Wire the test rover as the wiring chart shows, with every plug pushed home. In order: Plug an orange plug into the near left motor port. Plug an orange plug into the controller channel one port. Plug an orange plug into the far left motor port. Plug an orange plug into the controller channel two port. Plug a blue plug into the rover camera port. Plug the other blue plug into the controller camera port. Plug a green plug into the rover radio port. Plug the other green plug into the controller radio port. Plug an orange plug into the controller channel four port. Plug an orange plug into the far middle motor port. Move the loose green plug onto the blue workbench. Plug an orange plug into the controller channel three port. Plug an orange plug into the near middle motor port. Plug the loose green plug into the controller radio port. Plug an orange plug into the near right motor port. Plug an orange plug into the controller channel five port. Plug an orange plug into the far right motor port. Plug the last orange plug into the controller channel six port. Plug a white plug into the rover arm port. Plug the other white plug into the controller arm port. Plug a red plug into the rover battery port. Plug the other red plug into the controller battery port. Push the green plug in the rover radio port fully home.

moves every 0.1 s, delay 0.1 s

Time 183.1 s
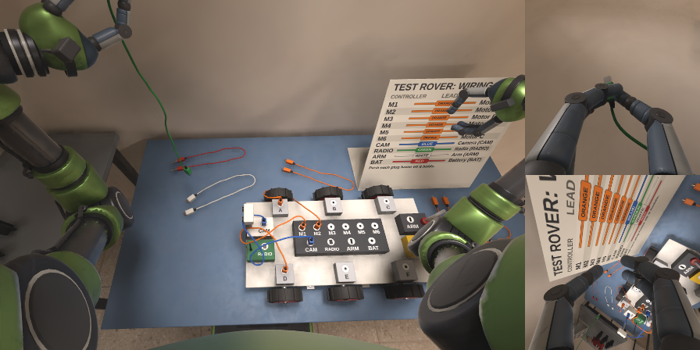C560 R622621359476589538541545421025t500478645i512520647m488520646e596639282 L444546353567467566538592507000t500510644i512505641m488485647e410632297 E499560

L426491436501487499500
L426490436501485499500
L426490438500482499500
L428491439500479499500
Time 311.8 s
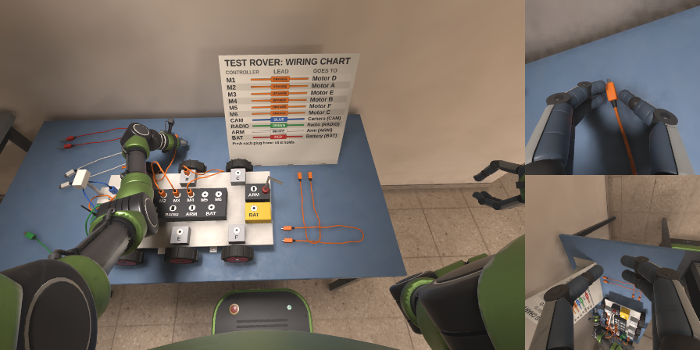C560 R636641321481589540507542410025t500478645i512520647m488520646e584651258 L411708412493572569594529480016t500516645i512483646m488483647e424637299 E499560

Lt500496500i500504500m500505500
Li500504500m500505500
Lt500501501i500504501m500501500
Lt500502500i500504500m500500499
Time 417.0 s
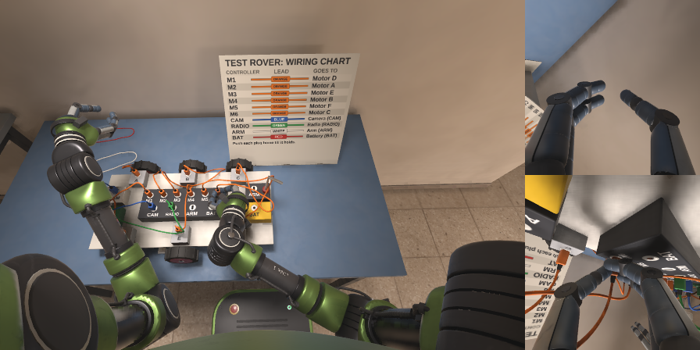C560 R467679336459563565430524433000t500491644i512497641m488513646e553657247 L389633375505542590425442531021t500520645i512482647m488481646e439656252 E499560

Rt500499500i500501500m500501500
Rt500498500i500502500m500501500
Rt500497500i500503500m500502500
Rt500496499i500504500m500503499
Rt500492500i500513503m500506499
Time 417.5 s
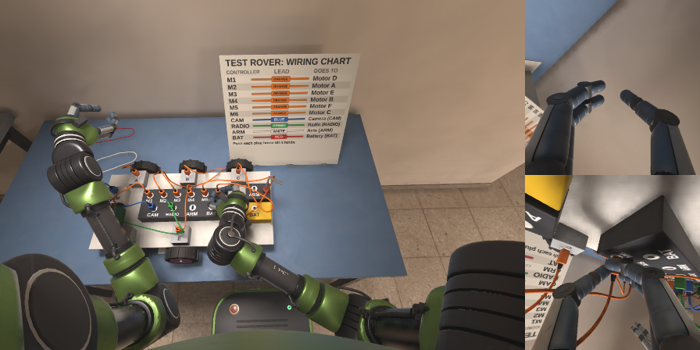C560 R468679336459564565430524432003t500488645i512500641m488516647e553657247 L389633375505542590425442531021t500520645i512482647m488481646e439656252 E499560

Rt500493501i500515505m500506500
Ri500514504m500502500
Ri500509503m500498501
R501499498 L502500498
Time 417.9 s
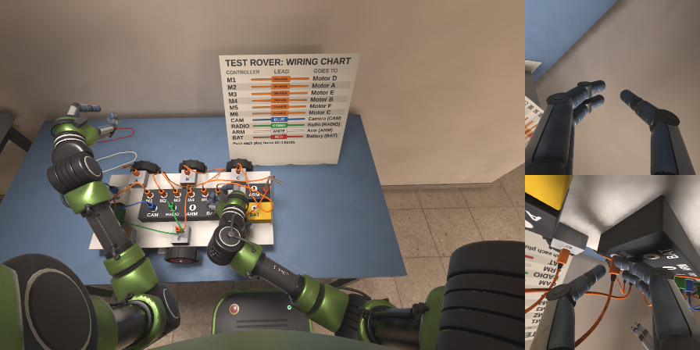C560 R468679336459564565430524432020t500481645i512514645m488521646e553657247 L389633375505542590425442531021t500520645i512482647m488481646e439656252 E499560

R502496496i500503501 L509504495498500501500
R505492492m500499500 L517509491495501502500
R509486485 L528516487488502505500
R515479477 L537521483482504507500t500505500i500495500m500496500
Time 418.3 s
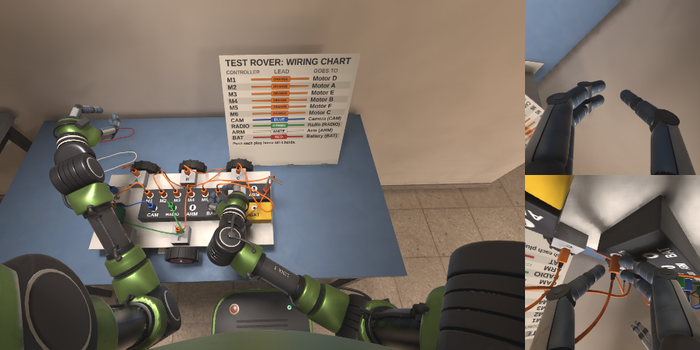C560 R468678335459564565430524432020t500481645i512517646m488518647e554657246 L391634374505544590425442532021t500520645i512482647m488481646e440657250 E499560

R523468469 L543526481478505508500t500513500i500487500m500487500
R532459466500501500500 L545527480477505508500t500514500i500486500m500486500
R546456473502506500500 L540524482481504507500
R559458484504512501500 L532519485486503505500
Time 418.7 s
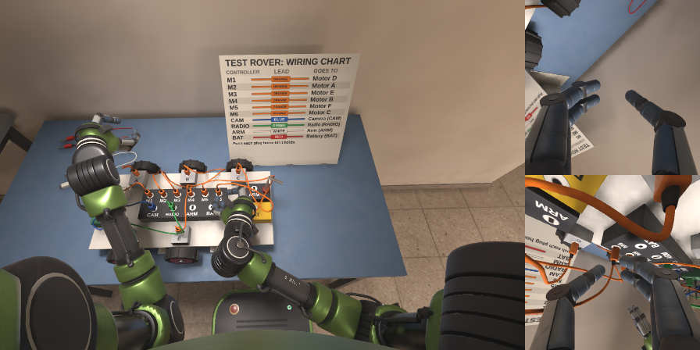C560 R474669327459564565430524433020t500481645i512518646m488518647e561657243 L403642368504562578431445548040t500530645i512472647m488472647e443657246 E499560

R569463496506518501500 L520512490
R575469503507522501500
R577474507508524500500
R578477509509525500500
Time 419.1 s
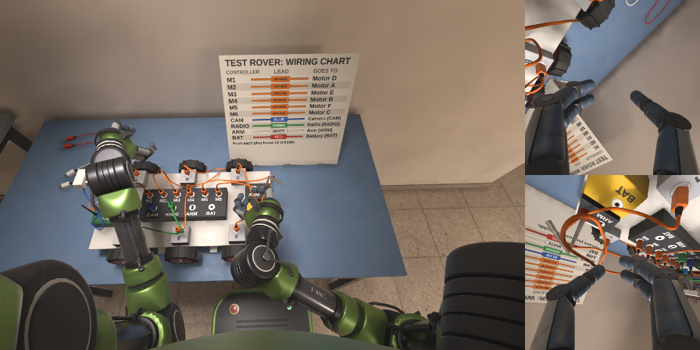C560 R497655324471559575419527448021t500481645i512518646m488518647e573655237 L411648364503572570435448556050t500534645i512467647m488467646e444657243 E499560

R578478511509526500500
R579479511509527501500
R580479511510527501500 L500499499
R582480511510528501500
